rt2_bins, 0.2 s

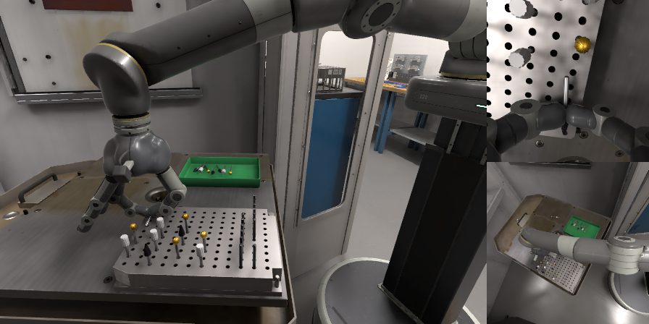R 812 -100 52, 0 0 -100, 94 -33 0, 0, tips 0 -13 157, 30 111 168, 0 7 160, -30 108 170. Base. Camera 806 362 359, -36 -84 -41, -92 40 0

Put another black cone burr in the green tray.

0 128 128 135 128 128 128 255 128 128 128 128 128 128 128 128 128 128 128 128 128 128 128
